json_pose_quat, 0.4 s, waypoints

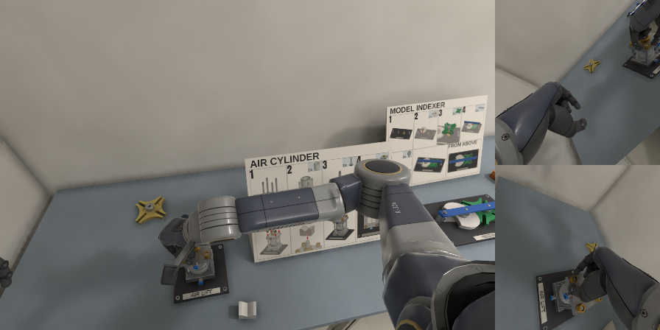R 427 35 128, 0 0 -100, 74 68 0, 11, tips 15 28 124, 16 65 126, 7 43 75, -10 40 66, -22 39 59. L 397 334 232, 0 0 -100, -94 34 -1, 12, tips 15 -28 124, 15 -66 125, 7 -44 74, -10 -40 66, -21 -39 60. Base. Head -18 42. Camera 113 -24 672, 71 -23 -67, -31 -95 0
{"right": {"position": [0.427, 0.035, 0.128], "rotation": [0.000, 0.402, 0.916, 0.001], "gripper": 0.011, "thumb": [0.015, 0.028, 0.124], "index": [0.016, 0.065, 0.126], "middle": [0.007, 0.043, 0.075], "ring": [-0.010, 0.040, 0.066], "little": [-0.022, 0.039, 0.059]}, "left": {"position": [0.397, 0.334, 0.232], "rotation": [0.001, -0.573, 0.819, -0.003], "gripper": 0.012, "thumb": [0.015, -0.028, 0.124], "index": [0.015, -0.066, 0.125], "middle": [0.007, -0.044, 0.074], "ring": [-0.010, -0.040, 0.066], "little": [-0.021, -0.039, 0.060]}, "base": [0.000, 0.000, 0.000], "head": [-0.313, 0.733]}

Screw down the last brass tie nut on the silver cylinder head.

{"right": {"position": [0.427, 0.034, 0.128], "rotation": [0.000, 0.402, 0.915, 0.002], "gripper": 0.001, "thumb": [0.015, 0.035, 0.124], "index": [0.016, 0.056, 0.126], "little": [-0.021, 0.039, 0.059]}, "left": {"rotation": [0.002, -0.573, 0.819, -0.002], "gripper": 0.011, "middle": [0.007, -0.043, 0.074], "little": [-0.021, -0.039, 0.059]}, "head": [-0.310, 0.733]}
